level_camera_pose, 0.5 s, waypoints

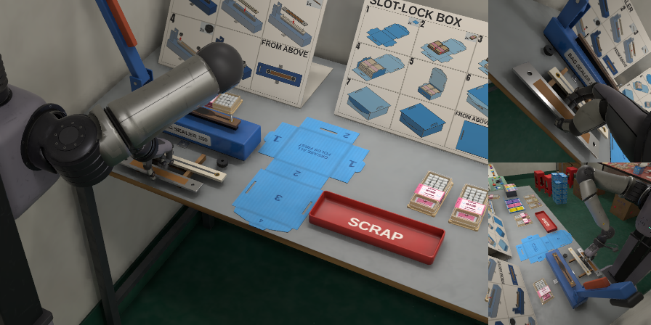R -227 1218 1342, 0 100 0, 49 0 87, 25, tips 12 20 104, 20 58 105, 6 58 105, -8 36 47. Camera 1239, -2 67 75, 100 3 0
R443805586500600500549500587025t500500500i500500500m500500500r500500500

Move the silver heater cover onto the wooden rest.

R443805586500600500549500587034t500495500i500505500m500505500
